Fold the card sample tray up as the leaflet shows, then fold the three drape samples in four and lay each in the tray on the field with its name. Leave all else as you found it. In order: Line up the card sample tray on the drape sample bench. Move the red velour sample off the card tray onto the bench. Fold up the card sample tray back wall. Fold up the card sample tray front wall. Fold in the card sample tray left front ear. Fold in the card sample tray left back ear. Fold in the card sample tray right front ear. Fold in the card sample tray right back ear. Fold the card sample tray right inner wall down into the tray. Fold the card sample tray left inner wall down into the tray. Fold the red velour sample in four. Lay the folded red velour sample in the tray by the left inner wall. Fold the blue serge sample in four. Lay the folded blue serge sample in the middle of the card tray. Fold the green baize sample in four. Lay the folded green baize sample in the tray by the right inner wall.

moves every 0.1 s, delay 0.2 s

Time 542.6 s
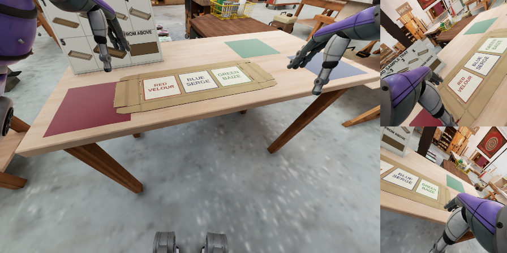C551 R573542326500600500505500600096t515488623i521606624m504606625r487607622e615538260 L454535339500600500495500400096t515512623i521394624m504394625r487393622e405538289

hold
B501499501
B505495505
B509489510
B514483516
B519478520
B523473524
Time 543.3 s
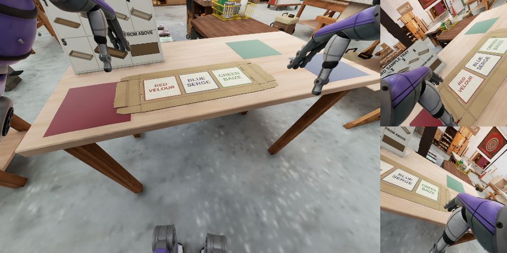C551 R573541326500600500505500600096t515488623i521606624m504606625r487607622e616538260 L454535339500600500495500400096t515512623i521394624m504394625r487393622e405538290

B526470527
B528467530
B531465532
B532464534
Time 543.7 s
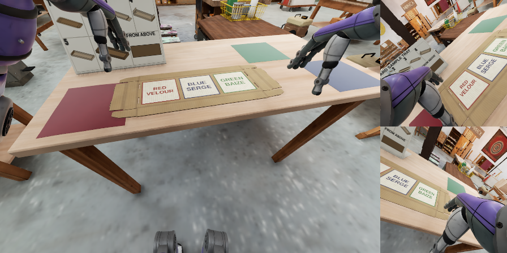C551 R573542326500600500505500600096t515488623i521606624m504606625r487607622e616538263 L454535339500600500495500400096t515512623i521394624m504394625r487393622e406538289

B532463534
B532464534
B531465533
B529467531
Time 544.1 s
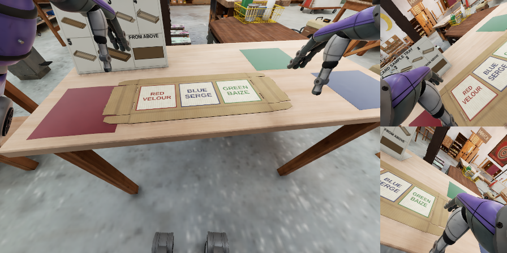C551 R573542326500600500505500600096t515488623i521606624m504606625r487607622e615538260 L454535339500600500495500400096t515512623i521394624m504394625r487393622e405538289

B526470528
B523473525
B519477521
B515482516
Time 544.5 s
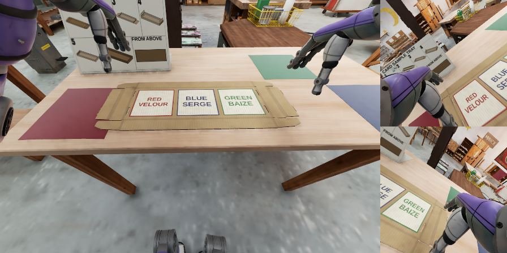C551 R573542326500600500505500600096t515488623i521606624m504606625r487607622e616538262 L454535339500600500495500400096t515512623i521394624m504394625r487393622e405538289

B511488511
B506494506
hold
hold
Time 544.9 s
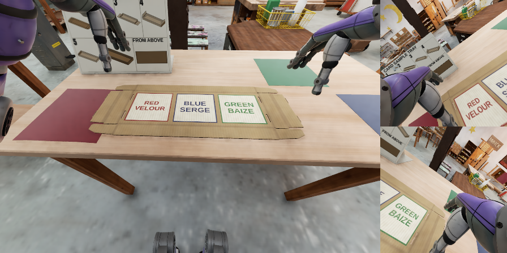C551 R573542326500600500505500600096t515488623i521606624m504606625r487607622e615538260 L454535339500600500495500400096t515512623i521394624m504394625r487393622e404538289

hold
hold
hold
R500498500 L500498500
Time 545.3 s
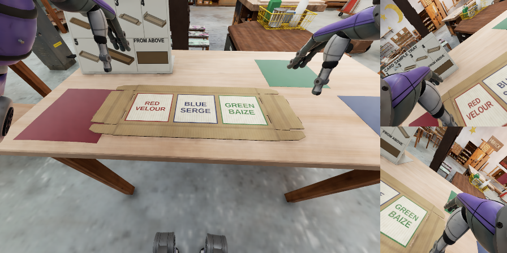C551 R573542326500600500505500600096t515488623i521606624m504606625r487607622e615538260 L454535339500600500495500400096t515512623i521394624m504394625r487393622e405538289

R500492499e501490498 L500492499e503496501
R500484499e502480496 L500484499e505490500
R500477500501500500500e501474495 L500478499e505483499
R500472500e500472497 L500472500501500500500e505477500
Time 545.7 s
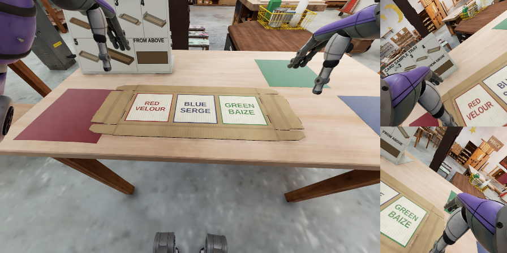C551 R573541326500600500505500600096t515488623i521606624m504606625r487607622e616536260 L454534339500600500495500400096t515512623i521394624m504394625r487393622e406537290

R500472500e499473499 L500472500e504476500
R500474500e499474499 L500474500e503476500
R500479500e499477498 L500479500e502479499
R500480500e500479498 L500480500e502480498
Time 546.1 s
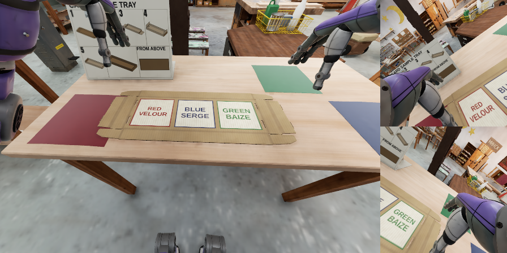C551 R573539328500600501505499600096t515488623i521606624m504606625r487607622e615534261 L454532341500600501495501400096t515512623i521394624m504394625r487393622e408537292

R500480500e499479498 L500479500e502480499
R500479500e499478498 L500479500e502480499
R500481500e500479498 L500482500e502482498
R500481500e499479498 L500481501e502481498
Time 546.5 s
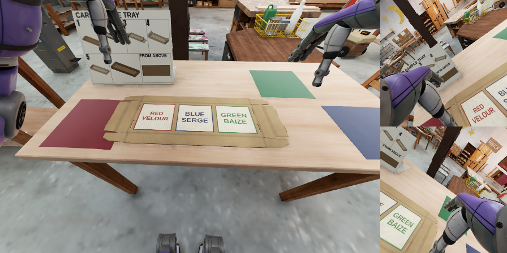C551 R573538330500600501505499600096t515488623i521606624m504606625r487607622e615533262 L454531343500600501495501400096t515512623i521394624m504394625r487393622e409537293

R500483500e500479497 L500483501e502482497
R500488501e501481495 L500488500499500500500e501486496
R500496501499500500500e501489496 L500497500
hold
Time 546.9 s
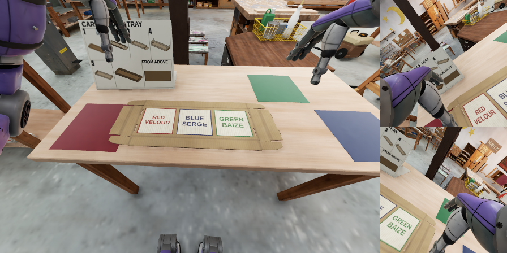C551 R573539332500600501505499600096t515488623i521606624m504606625r487607622e615533263 L454532345500600501495501400096t515512623i521394624m504394625r487393622e409538294

R500502500
hold
hold
hold
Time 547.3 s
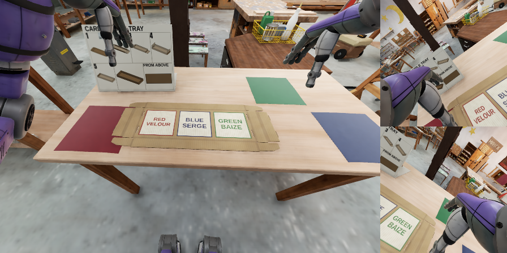C551 R573542333500600500505500600096t515488623i521606624m504606625r487607622e616534263 L454535346500600500495500400096t515512623i521394624m504394625r487393622e409540294

R499500500500500501500
R496501500500501503500
R492502500499501506500
R488503500497502509500e500499501
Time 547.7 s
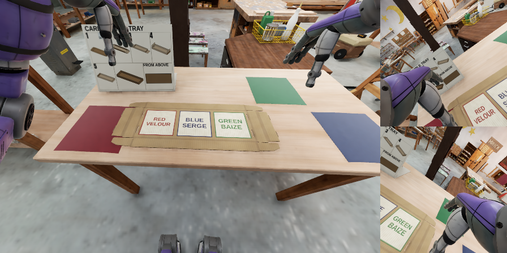C551 R572542333498600500506500600096t515488623i521606624m504606625r487607622e616535263 L454534346500600500495500400096t515512623i521394624m504394625r487393622e409540294

R484504500496503513500e500498500
R479504499495504516500e500499500
R475504499494505519500e500501500
R471505498491507523500e500501501
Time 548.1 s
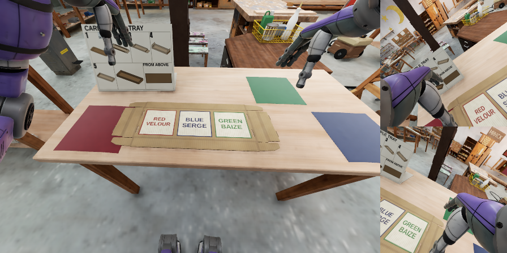C551 R565543333481598495509506599096t515488623i521606624m504606625r487607622e615534263 L454534346500600500495500400096t515512623i521394624m504394625r487393622e409540294

R469502497489508526500e500501500
R467499496487510528500e499501500
R465496496483512531500e499501500
R465493497479514533500e499501501
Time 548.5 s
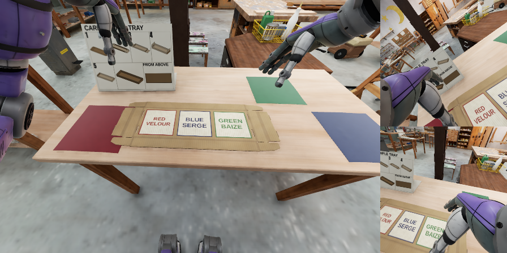C551 R553544331452587487514522597096t515488623i521606624m504606625r487607622e615535264 L454534346500600500495500400096t515512623i521394624m504394625r487393622e410540294

R466489498475516535500e500502501
R468484500472518537500e500502500
R471480503467520538500e500502500
R476477507462521538500e499501500
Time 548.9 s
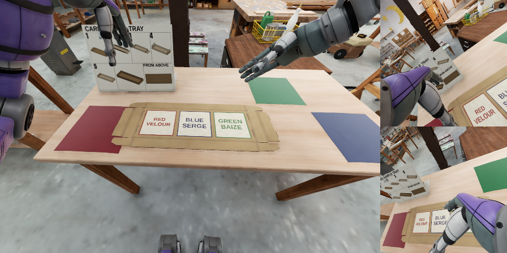C551 R537539330415548480513558581096t515488623i521606624m504606625r487607622e615535264 L454534346500600500495500400096t515512623i521394624m504394625r487393622e409540294

R481476512456522540500e499502501
R488475518452522541500e500502500
R496478523449521540500e500503501
R503481529445521540500e499502501
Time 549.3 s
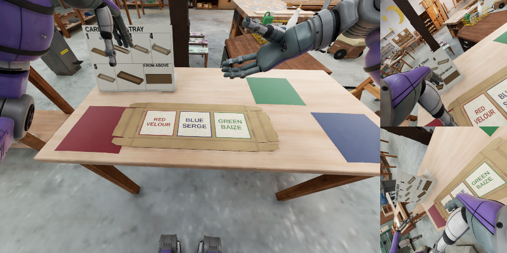C551 R527526336402480505482594527096t515488623i521606624m504606625r487607622e614536265 L454535346500600500495500400096t515512623i521394624m504394625r487393622e409540294

R509487534442520541500e499502501
R516493538439519542500e499502501
R521503540437517543500e499503501
R525511541437516544500e499502501
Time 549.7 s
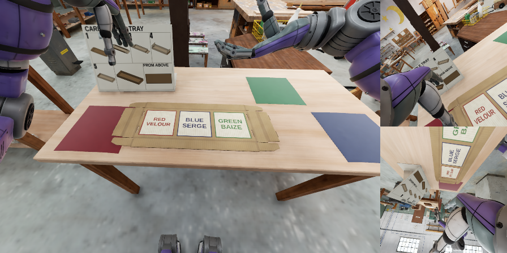C551 R531519352434456561430564469096t515488623i521606624m504606625r487607622e614537265 L454534346500600500495500400096t515512623i521394624m504394625r487393622e409540294

R524521542437516546500e497504503
R510529541445518543500e493507509
R487533534461518529500
R470536524474517514500
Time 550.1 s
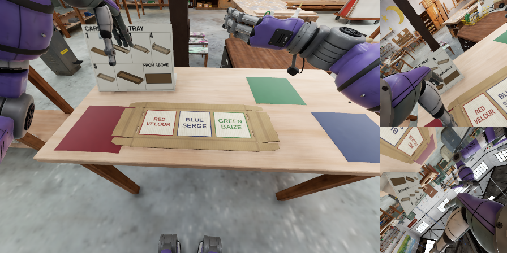C551 R541527370471497596407477471096t515488623i521606624m504606625r487607622e612538267 L454534346500600500495500400096t515512623i521394624m504394625r487393622e409540294

R463538515479516506500
R464542507480515502500e478515520
R467544500479513499500e478514518
R472546496476513499500
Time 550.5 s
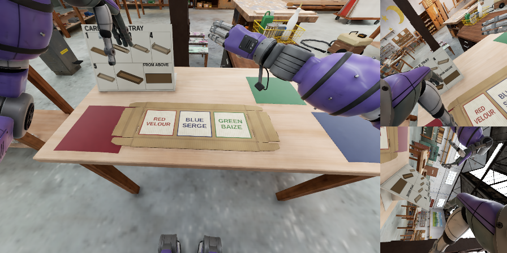C551 R530544378492527596409458504096t515488623i521606624m504606625r487607622e604544276 L454534346500600500495500400096t515512623i521394624m504394625r487393622e410540294

R486542496473515503500
R504537499469521509500
R520529500467526515500e492495509
R525524498466529518500e494490508
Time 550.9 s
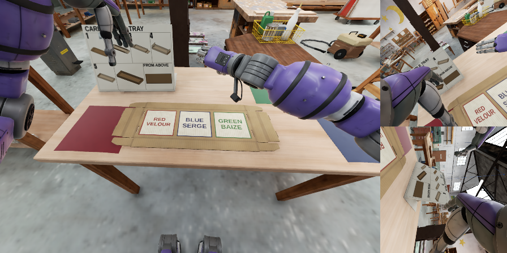C551 R524564377510562578417462540096t515488623i521606624m504606625r487607622e597547282 L454535346500600500495500400096t515512623i521394624m504394625r487393622e409540294

R525520494468529517500e495489507
R521517490471528515500e495490507
R518515486473527513500e495492506
R514511484477525510500e495492506
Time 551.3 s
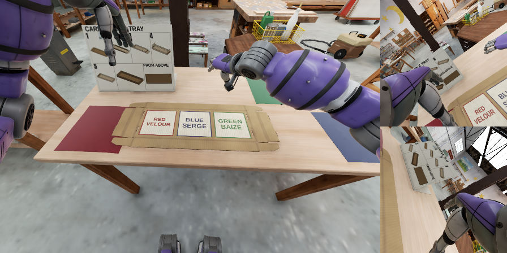C551 R534574373513592536452475584096t515488623i521606624m504606625r487607622e595543285 L454535346500600500495500400096t515512623i521394624m504394625r487393622e409540294

R511507484480522508500e496492505
R510506484481520507500e496494504
R508503485484518506500e497494504
R506502486487515504500e497495503
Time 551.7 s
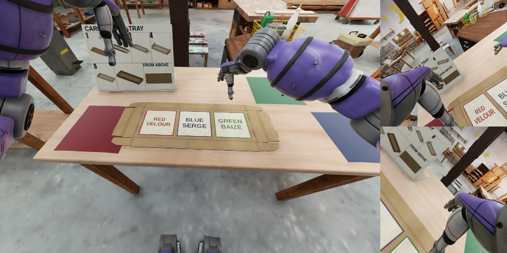C551 R539578365506600502485499599096t515488623i521606624m504606625r487607622e593541287 L454534346500600500495500400096t515512623i521394624m504394625r487393622e409540294

R504502487489512503500e497496503
R503499491492509502500
R503501494494506501500
R501500497496503501500
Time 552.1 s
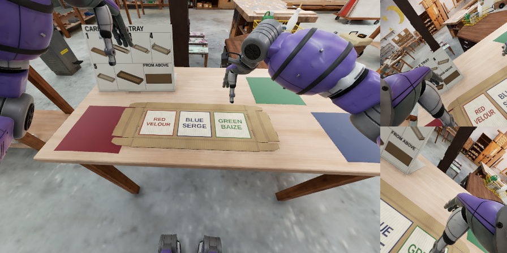C551 R541579359500599486503514599096t515488623i521606624m504606625r487607622e593539288 L454535346500600500495500400096t515512623i521394624m504394625r487393622e409540294

R500500499498501500500
hold
hold
hold
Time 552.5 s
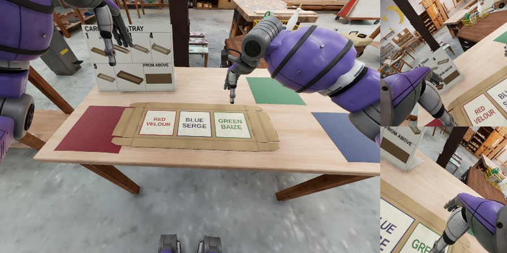C551 R541579358499598482505518598096t515488623i521606624m504606625r487607622e592539288 L454534346500600500495500400096t515512623i521394624m504394625r487393622e409540294

Rm500499500
Ri498500500m500485500r500492501
Ri496500500m500453485r500462496
Ri495500500m501445465r502437471
Rm502460454r502448450
Ri498500500m502483465r503474455
